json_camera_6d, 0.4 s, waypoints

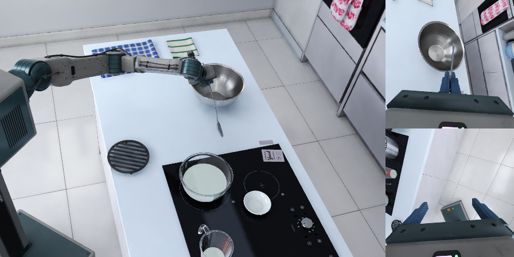R -539 423 1196, 26 66 71, -73 61 -31, 110. L 74 -204 1962, 38 13 91, 89 -30 -33, 2. Camera 1578, 8 -66 -75
{"right": {"position": [-0.539, 0.423, 1.196], "rotation": [0.635, 0.435, -0.638, -0.728, 0.613, -0.307], "gripper": 0.110}, "left": {"position": [0.074, -0.204, 1.962], "rotation": [-0.231, -0.945, 0.231, 0.895, -0.299, -0.331], "gripper": 0.002}}

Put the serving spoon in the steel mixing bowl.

{"right": {"position": [-0.539, 0.423, 1.196], "rotation": [0.635, 0.434, -0.639, -0.728, 0.613, -0.307], "gripper": 0.110}, "left": {"position": [0.022, -0.336, 2.048], "rotation": [-0.625, -0.780, -0.018, 0.780, -0.623, -0.066], "gripper": 0.000}}
